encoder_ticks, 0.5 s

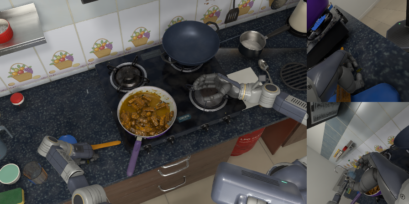R joints 77 103 -96 105 -154 -31 -21, 484 -134 413, -7 100 -3, 100 7 5, 52, tips 15 13 124, 21 80 126, 4 80 125, -12 80 122, -27 83 109. L joints 29 69 -43 11 74 -95 -120, 569 343 -3, 0 0 -100, 9 100 0, 10, tips 17 -29 107, 17 -65 108, 6 -44 74, -10 -40 66, -22 -39 59. Torso joints 602. Base. Camera -46 237 1351, 50 -18 -85, -37 -93 -2
2923,3216,958,3246,299,1694,1810,52,15,13,124,21,80,126,4,80,125,-12,80,122,-27,83,109,2383,2831,1556,2169,2888,971,686,10,17,-29,107,17,-65,108,6,-44,74,-10,-40,66,-22,-39,59,602,0,0,2048

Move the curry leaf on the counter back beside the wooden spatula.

2923,3216,958,3246,299,1694,1810,52,15,13,124,21,80,126,3,80,125,-12,81,122,-27,82,109,2360,2857,1570,2084,2900,968,638,11,17,-29,107,17,-65,108,6,-44,73,-10,-40,66,-21,-39,59,601,0,0,2048
